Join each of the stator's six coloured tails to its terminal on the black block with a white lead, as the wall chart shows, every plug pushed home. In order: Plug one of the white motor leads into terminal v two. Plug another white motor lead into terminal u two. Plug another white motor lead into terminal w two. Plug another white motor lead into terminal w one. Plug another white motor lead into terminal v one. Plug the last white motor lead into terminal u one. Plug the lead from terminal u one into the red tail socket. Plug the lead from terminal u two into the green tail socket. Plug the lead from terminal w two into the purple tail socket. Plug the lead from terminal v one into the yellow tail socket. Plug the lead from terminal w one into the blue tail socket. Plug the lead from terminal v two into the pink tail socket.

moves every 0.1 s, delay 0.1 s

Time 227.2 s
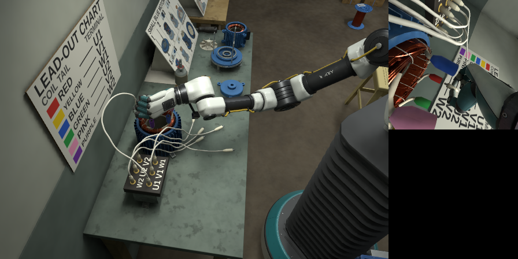C550 R446672422409515538461497408001t517533607i519554608m506545562r490544556l478542551e575682442

R502502499500500502500
R502500499
hold
hold
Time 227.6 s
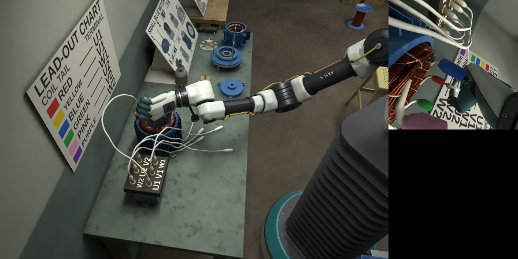C550 R446674422408512538461496408001t517533607i519554608m506545562r490544556l478542551e576683442

hold
R501498500t500505497i503489492m500500501
R500499500i503488492
R500500499
R501501499
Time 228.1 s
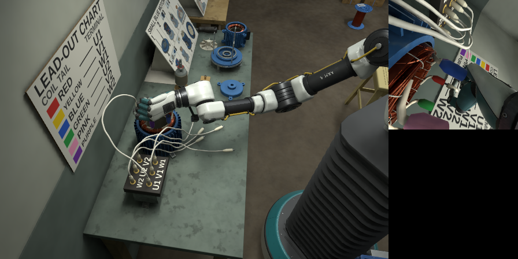C550 R446674422408512538461496408001t517533607i519554608m506545563r490544556l478542551e575683442

R501502499
R501503500
R502504500t500506497i503487491
R502505500t501508495i504486489
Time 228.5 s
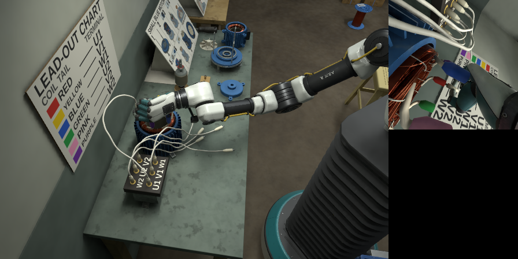C550 R446675422408512538461496408001t517533607i519554608m506545563r490544556l478542551e575683441

R502505500t501510494i504484488
R501505500500500500500t502512493i504483486
Rt502514492i504481485
R501505501t503516491i505480483
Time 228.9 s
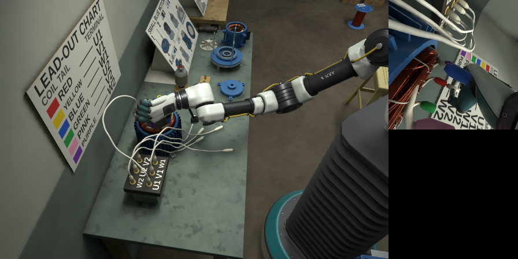C550 R446675422408511538462495408000t516534607i519554608m506545563r490544556l478542551e576683441

hold
hold
R502505501i505480484
R502506501t503518489i505478481
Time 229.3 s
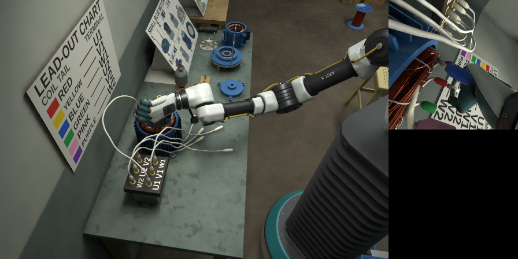C550 R446676422408511538462495408000t516534607i519554608m506545563r490544556l478542551e576683441

R502507501t504519489
R503508501i506477480
R503509501
R502510501
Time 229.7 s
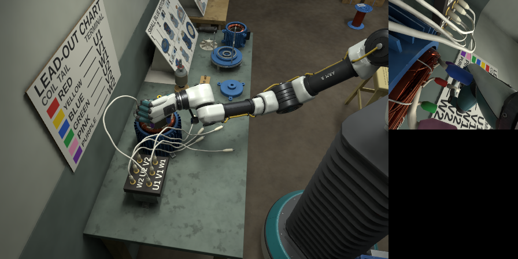C550 R446676422408511538462495408000t516534606i519553608m506545563r490544556l478542551e576683441

R501510500
R501509500i506478481
R502510500
R502510501
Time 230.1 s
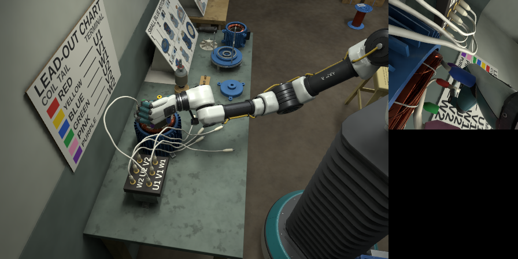C550 R446677422408511538462495408000t516534607i519553608m506545563r490544556l478542551e576683441

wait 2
R501508501
R501505501
R501502501
R502499501
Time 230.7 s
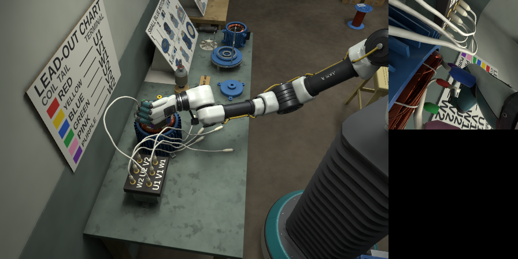C550 R446677422408511538462495408000t515534607i519553608m506545563r490544556l478542551e576683441

R502497501
R502496501
hold
hold
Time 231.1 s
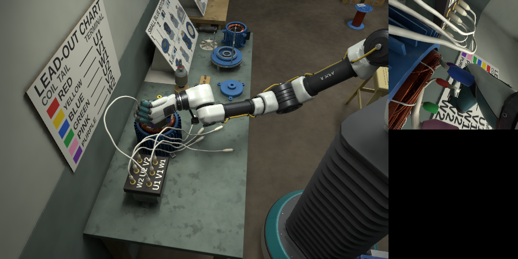C550 R446677422408512538461495408000t517534607i519553608m506545563r490544556l478542551e576683441

R502499500
R502502500
R502505500
R501508500
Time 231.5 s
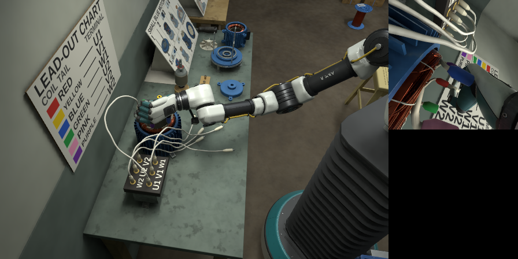C550 R446677422408511538461495408000t517534607i519553608m506545563r490544556l478542551e576683441

R501510500
R502512501
R502513501
R501514501
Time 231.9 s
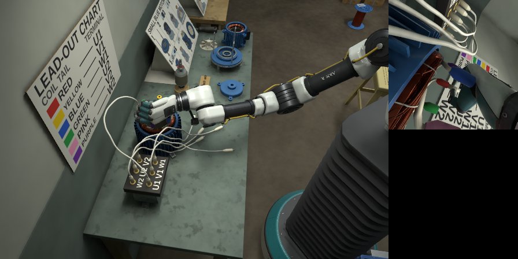C550 R447677422408510538462495408000t515534607i519554608m506545563r490544556l478542551e576683441

R501515501t505520486i505479483
hold
hold
hold
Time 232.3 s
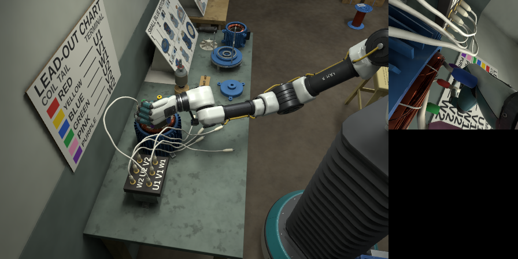C550 R447678422408510538462495408000t514535606i519554609m506545563r490544556l478542551e576684441

R501510501
R501507501
R501503501
R501499501
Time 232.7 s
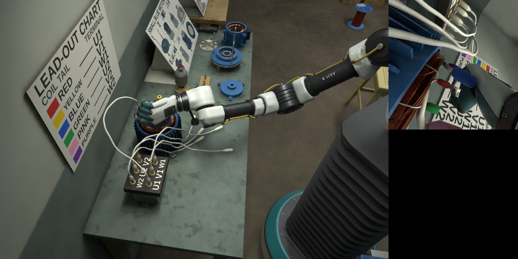C550 R447678422408511538462495408000t514535606i519554609m506545563r490544556l478542551e576684441

R501496501
R502494500
R502493500
R502492500
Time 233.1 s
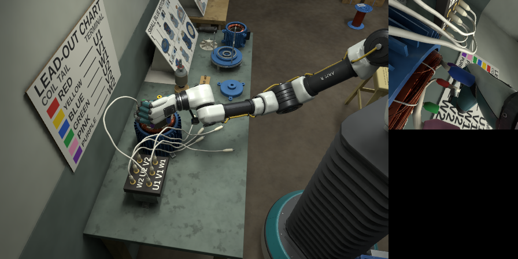C550 R446677422408512538461495408000t516535606i519554609m506545563r490544556l478542551e576683441

hold
hold
hold
hold
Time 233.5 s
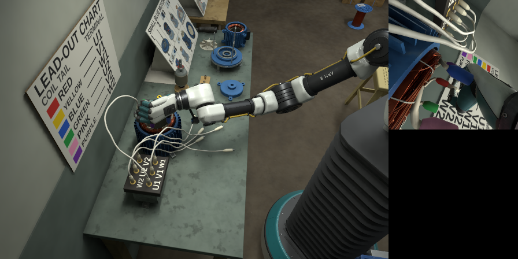C550 R446677422408512538461496408000t517535607i519554609m506545563r490544556l478542551e576683442

hold
R502496499t501517488i504481485
Rt501515490i504482487
R501498500t500513491i503484488
Rt500510494i503488492
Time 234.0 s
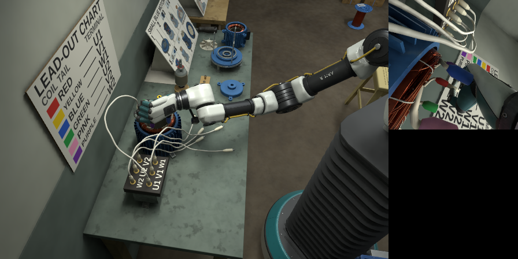C550 R447676422408512538461495408000t518535607i519554609m506545563r490544556l478542551e576684442

Rt500503498i501495498
Rt500499500i500501500
Rt500497500i500503500
Rt500495501i500505499
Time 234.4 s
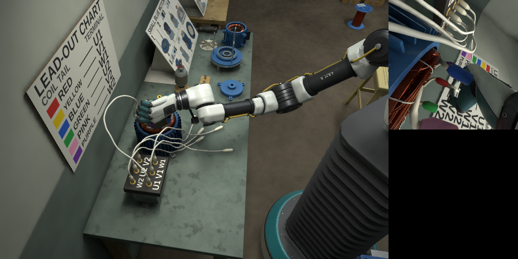C550 R446676422408511538461495408001t518534607i519555609m506545563r490544556l478542551e576683441

R502501500t499489499i498513498m500499505r500498503l501498502
Rt500494500i499511499m500500506r500499503l500499503
Rt500499499i499506499m500500506r500499505l501498506
Rt500503500m500500505r500499503
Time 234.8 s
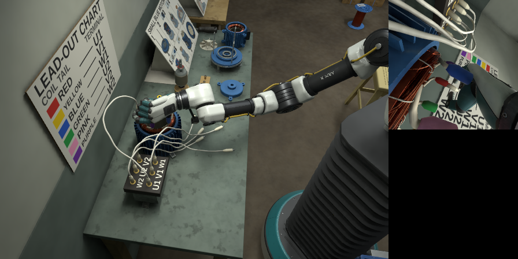C550 R446676422408512538461495408016t517524607i517566608m506544567r490542558l478540553e576683441

R504498498i500499500m500499505r500497504l500500502
R507496497r500499504l500500502
R511494496r500500504
R515491495m500500501r500500502
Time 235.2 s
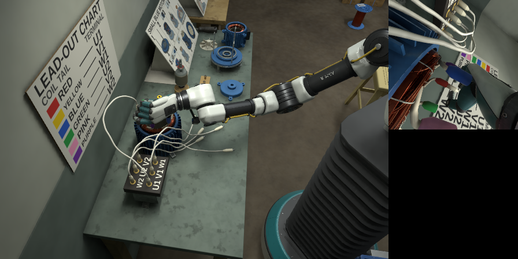C550 R447676422408512538461495408013t517527607i517567608m506544573r490540563l478540557e577684442

R517490494r500500501l500500501
R517488493r500500501
R515486494
R513484494l501500501
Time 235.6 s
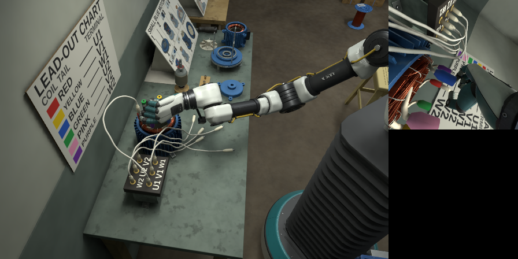C550 R453673420408512538461495408013t517527607i517567608m506544574r490540566l478539559e580686444

R511484495
R509485496
R506488498
R504491498
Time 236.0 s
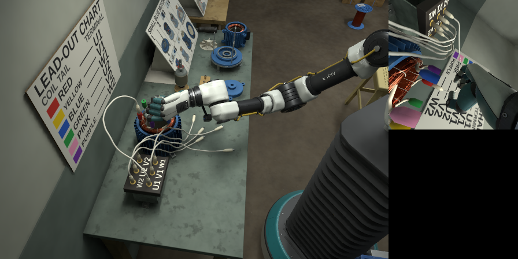C550 R457668418408512538461495408013t517527607i517567608m506544574r490540566l479539560e581686445

hold
hold
hold
R504499500500499499500
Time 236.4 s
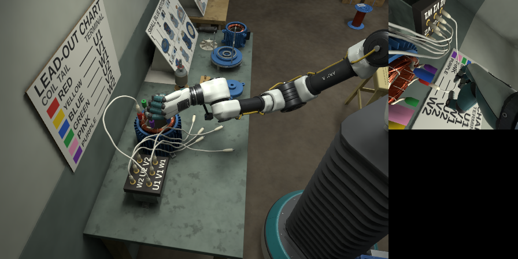C550 R458666417408512538461495408013t517527607i517567608m506544574r490540566l479539560e581686445

R506500501499499497500t500499500i500501500
R510502502498498494500
R514502502498497492500
R519503502499496489500
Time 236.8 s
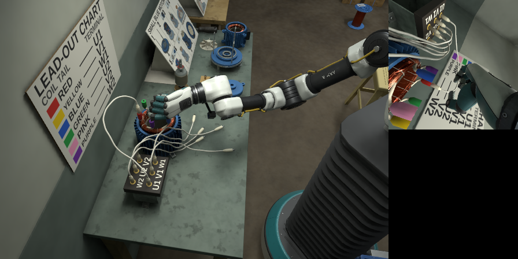C550 R460667418408518536463496407014t517527607i517568608m506544574r490540566l479539560e582686448

R522503500499495487500
R523503498500493485500
R524504497501492485500
R525505497502492484500
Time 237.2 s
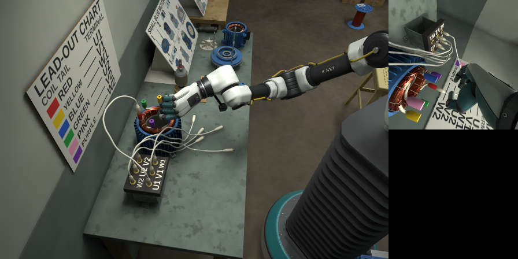C550 R468670418410534529470502405014t517527607i517568608m506544574r490540566l479539560e583683457

R524506498503493484500
R523508500504493484500
R521511501504494484500
R520515504504495484500
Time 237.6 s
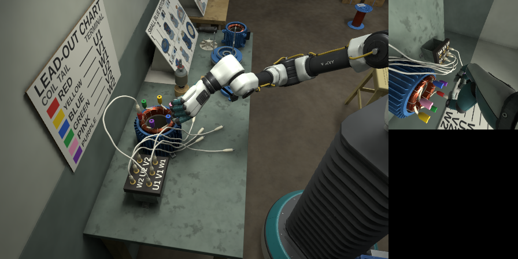C550 R478674417417551522481511402014t517527607i517568608m506544574r490540566l479539560e583676467

R518518505504495484500
R518519508504496483500
R517520509503497483500
R515521510502498483500
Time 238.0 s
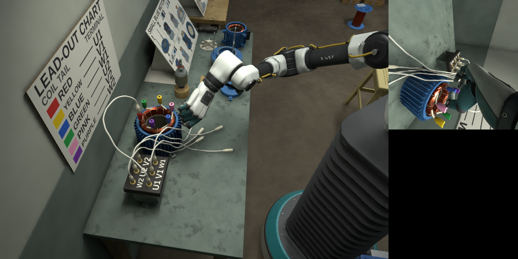C550 R485683420429567521490520402014t517527607i517568608m506544574r490540566l479539560e582670474

R514522510501498482500
R514521510500498482500
R514520510499498483500
R515520511498499483500
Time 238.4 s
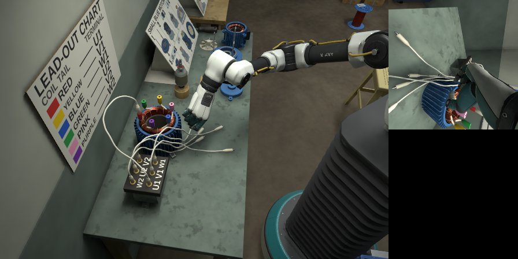C550 R491693424446582520498522403014t517527607i517568608m506544574r490540566l479539560e581666476

R516519511498499482500
R517518511498499482500
R517517510497499483500
R518515510496500483500
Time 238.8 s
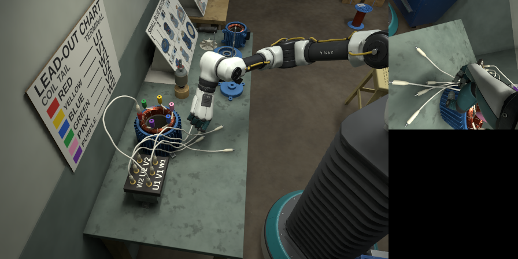C550 R498701428467593517505519402014t517527607i517568608m506544574r490540566l479539560e580663478

R519514512496500483500
R520513514495500483500
R520513515495501483500
R521512516495501483500
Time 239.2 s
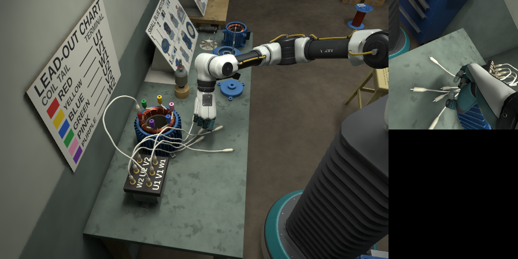C550 R506708433489599510508511401014t517527607i517568608m506544574r490540566l479539560e580661480

R521511517494501483500
R521509518494502484500
R520509518494502485500
R517512514495502489500
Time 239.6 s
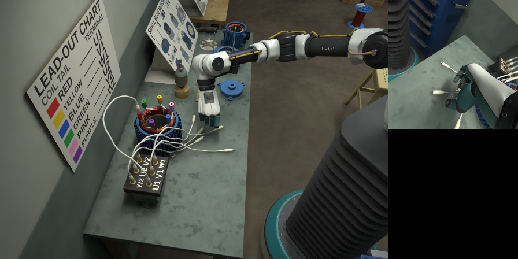C550 R515713440512599502508501400014t517527607i517568608m506544574r490540566l479539560e581658482

R511517509497501493500
R506520503
R502519500
R501513499500500500500
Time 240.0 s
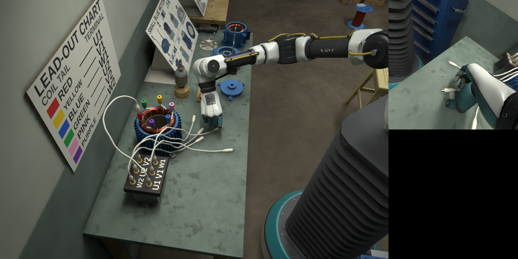C550 R519720443521598498507497400014t517527607i517568608m506544574r490540566l479539560e581661481

R501507500
R501502500
hold
hold
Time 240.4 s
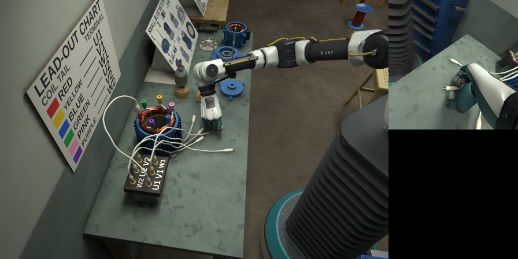C550 R519723443521598498506497400014t517527607i517568608m506544574r490540566l479539560e582664479

hold
R501500499
R501503498
R501505497500499500500
R501506497
R501506498
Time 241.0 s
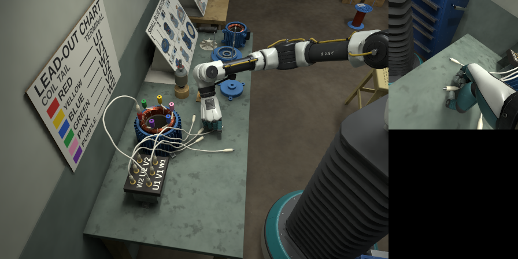C550 R519725443521598498507497400014t517527607i517568608m506544574r490540566l479539560e581665477

R501506499
R501505500
R501503500
R501502499
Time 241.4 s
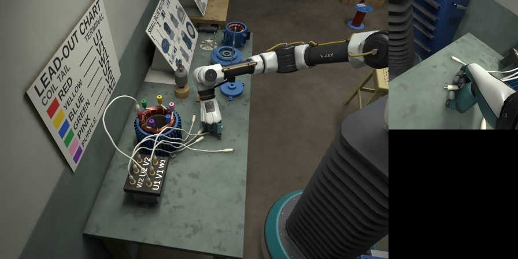C550 R519728442521598498507497400014t517527607i517568608m506544574r490540566l479539560e581667475

R501501499
hold
hold
Rt500505500i500495500
hold
